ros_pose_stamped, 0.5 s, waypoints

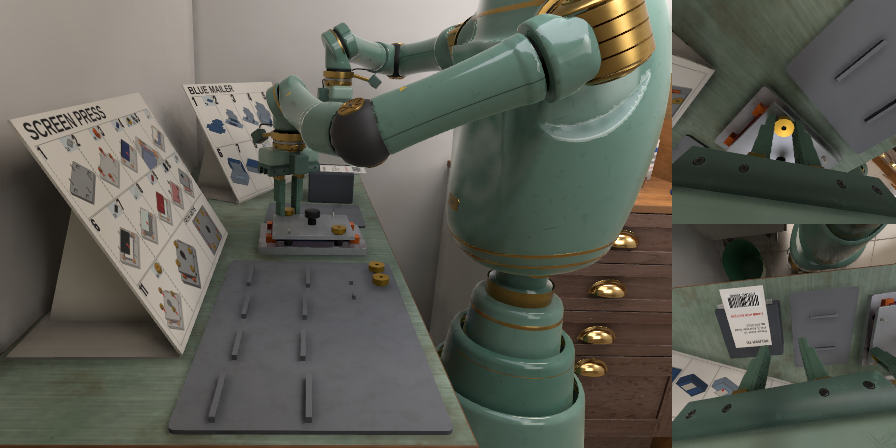R 361 -299 162, 0 0 -100, -13 99 0, 40. L 462 -75 52, 0 0 -100, -82 -57 0, 25. Base. Camera 429 877 334, -6 -95 -31, -100 5 5
right_pose: {position: {x: 0.3607, y: -0.2993, z: 0.1618}, orientation: {x: 0.067, y: -0.998, z: 0.001, w: 0.002}}
right_gripper: {position: 0.0401}
left_pose: {position: {x: 0.4615, y: -0.0749, z: 0.0524}, orientation: {x: -0.885, y: 0.465, z: 0.001, w: 0.002}}
left_gripper: {position: 0.0245}
base: {forward: 0.0000, left: 0.0000, turn_left: 0.000}

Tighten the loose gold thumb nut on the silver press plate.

right_pose: {position: {x: 0.3606, y: -0.2988, z: 0.1622}, orientation: {x: 0.064, y: -0.998, z: 0.001, w: 0.001}}
left_pose: {position: {x: 0.4623, y: -0.0737, z: 0.0529}, orientation: {x: -0.677, y: 0.736, z: 0.000, w: 0.001}}
left_gripper: {position: 0.0218}
base: {forward: 0.0004, left: -0.0002, turn_left: 0.000}
